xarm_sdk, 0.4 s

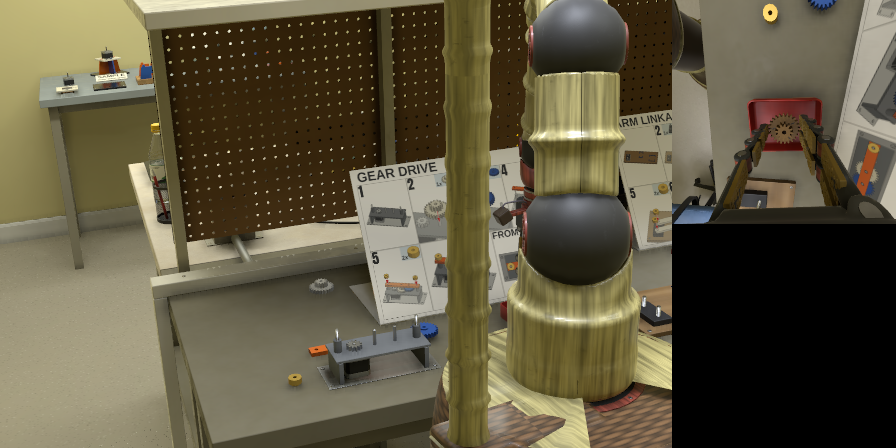R 450 -271 66, -1 0 -100, 100 -2 -1, 49. Base. Camera -763 663 783, 86 -38 -35, -42 -91 -5
arm.set_servo_cartesian([450.4, -271.1, 65.8, -179.4, -0.3, 88.9])
arm.set_gripper_position(317)
base.move(0.0, 0.0, 0.0)

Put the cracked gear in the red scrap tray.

arm.set_servo_cartesian([450.5, -271.4, 61.3, -179.4, -0.2, 88.9])
arm.set_gripper_position(256)
base.move(0.0, 0.1, 0.0)
